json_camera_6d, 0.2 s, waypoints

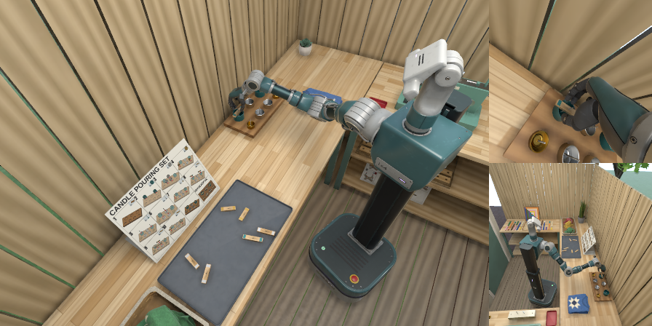R -34 -282 1562, 7 61 79, -86 -36 36, 27, tips 15 26 124, 24 68 126, 6 68 125, -10 41 65, -21 39 59. Base. Camera 1187, -6 -61 -79
{"arm": {"position": [-0.034, -0.282, 1.562], "rotation": [-0.500, 0.707, -0.500, -0.863, -0.357, 0.358], "gripper": 0.027, "thumb": [0.015, 0.026, 0.124], "index": [0.024, 0.068, 0.126], "middle": [0.006, 0.068, 0.125], "ring": [-0.010, 0.041, 0.065], "little": [-0.021, 0.039, 0.059]}, "base": [0.000, 0.000, 0.000]}

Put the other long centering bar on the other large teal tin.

{"arm": {"position": [-0.029, -0.239, 1.523], "rotation": [-0.407, 0.741, -0.534, -0.910, -0.281, 0.304], "gripper": 0.028, "thumb": [0.015, 0.026, 0.124], "index": [0.024, 0.068, 0.126], "middle": [0.006, 0.069, 0.125], "ring": [-0.010, 0.040, 0.066], "little": [-0.021, 0.039, 0.059]}, "base": [0.000, 0.000, 0.000]}
